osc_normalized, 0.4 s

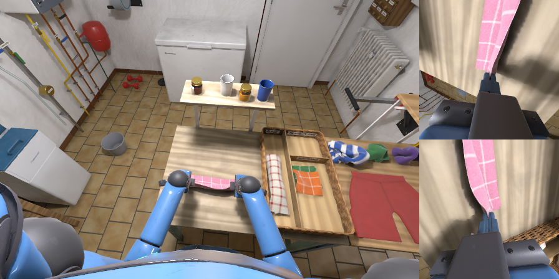R 444 -88 72, 35 11 -93, 94 0 35, 2. L 443 151 71, 36 0 -93, -93 0 -36, 2. Base. Head 6 54. Camera 103 7 918, 58 6 -81, 10 -99 0

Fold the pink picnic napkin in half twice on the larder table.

[-0.129, -0.001, -0.138, -0.002, -0.017, 0.001, 0.94, -0.139, 0.000, -0.140, -0.010, -0.016, -0.001, 0.94, 0.000, 0.000, 0.000, 0.000, 0.000]
